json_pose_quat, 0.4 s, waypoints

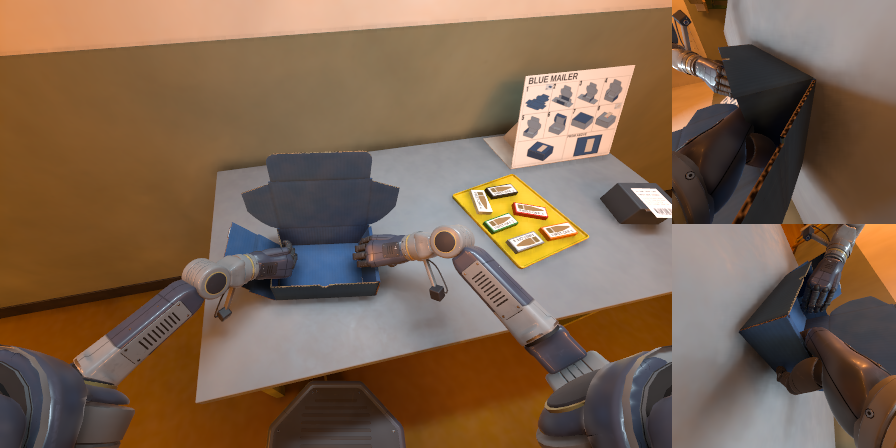R 459 -101 25, 40 9 -91, -9 99 6, 21, tips 17 45 120, 21 82 125, 4 80 125, -12 77 121, -27 78 110. L 473 145 29, 79 2 -61, 11 98 17, 0, tips 15 -42 122, 23 -57 126, 3 -50 125, -12 -46 121, -27 -48 109. Base. Head 0 53. Camera 105 1 656, 61 0 -80, 0 -100 0
{"right": {"position": [0.459, -0.101, 0.025], "rotation": [0.209, -0.038, 0.977, 0.037], "gripper": 0.021, "thumb": [0.017, 0.045, 0.120], "index": [0.021, 0.082, 0.125], "middle": [0.004, 0.080, 0.125], "ring": [-0.012, 0.077, 0.121], "little": [-0.027, 0.078, 0.110]}, "left": {"position": [0.473, 0.145, 0.029], "rotation": [0.437, 0.085, 0.894, 0.051], "gripper": 0.000, "thumb": [0.015, -0.042, 0.122], "index": [0.023, -0.057, 0.126], "middle": [0.003, -0.050, 0.125], "ring": [-0.012, -0.046, 0.121], "little": [-0.027, -0.048, 0.109]}, "base": [0.000, 0.000, 0.000], "head": [0.001, 0.920]}

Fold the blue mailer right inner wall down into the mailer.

{"right": {"position": [0.462, -0.108, 0.024], "rotation": [0.208, -0.035, 0.977, 0.033], "gripper": 0.000, "thumb": [0.019, 0.063, 0.110], "index": [0.020, 0.061, 0.122], "middle": [0.005, 0.068, 0.123], "ring": [-0.012, 0.072, 0.121]}, "left": {"position": [0.473, 0.147, 0.020], "rotation": [0.437, 0.091, 0.893, 0.052], "thumb": [0.020, -0.073, 0.106], "index": [0.020, -0.035, 0.115], "middle": [0.005, -0.041, 0.120], "ring": [-0.011, -0.042, 0.119]}}
